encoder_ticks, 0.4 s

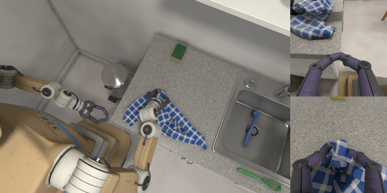R joints 0 26 -7 103 -25 -54 133, 464 -338 956, 67 0 -74, 1 -100 0, 46, tips 0 -33 146, 0 30 147. L joints 32 12 -88 91 -17 -21 125, 230 -133 937, 8 -81 -58, -100 -9 0, 0, tips 0 5 144, 0 -2 143. Torso joints 679. Camera 142 -389 1956, 27 12 -96, 43 -90 1
2046,2346,1973,3224,1766,1436,3563,46,0,-33,146,0,30,147,2415,2188,1047,3081,1855,1812,3466,0,0,5,144,0,-2,143,679

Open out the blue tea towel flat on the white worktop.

2047,2347,1980,3237,1747,1425,3578,54,0,-36,146,0,35,147,2415,2189,1048,3082,1855,1812,3467,0,0,-21,127,0,32,118,679
